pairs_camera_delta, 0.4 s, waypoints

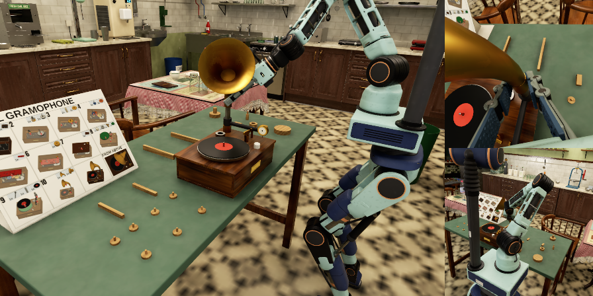R 29 -184 1119, -74 57 35, 11 -41 91, 28. Base. Camera 530, 3 -91 -42

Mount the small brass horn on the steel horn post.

position x=+0 y=+4 z=+2 rotation rx=-0.8 ry=-0.1 rz=+0.3 grip=-28 | base forward=+0 left=+0 turn_left=+0.0
